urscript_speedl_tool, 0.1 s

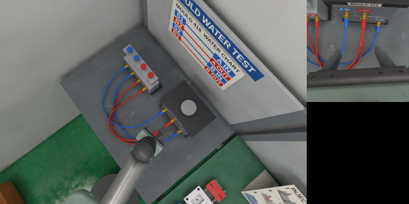R 10 886 26, 20 93 32, 75 7 -66, 80. Camera 1137, 1 98 20, 100 -1 0

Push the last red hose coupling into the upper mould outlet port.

halt
